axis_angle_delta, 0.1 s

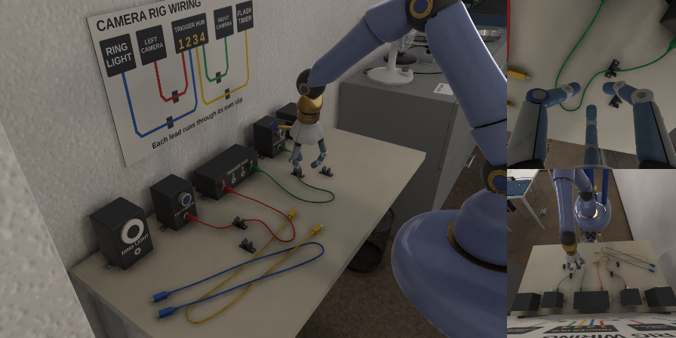R 554 -100 863, 10 -7 -99, -6 -100 7, 39, tips 0 -28 146, 24 14 146, -24 14 146. Base. Camera 72 730 1456, 53 -66 -54, -80 -60 -5

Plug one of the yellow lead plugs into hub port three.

position: -0.8 3.6 -0.4; rotation: -0.38 -0.46 -0.80 15.7; gripper: 3.6; thumb: 0.0 0.3 0.1; index: -0.3 -0.2 0.1; middle: 0.3 -0.2 0.1
base: 0.0 0.0 0.0
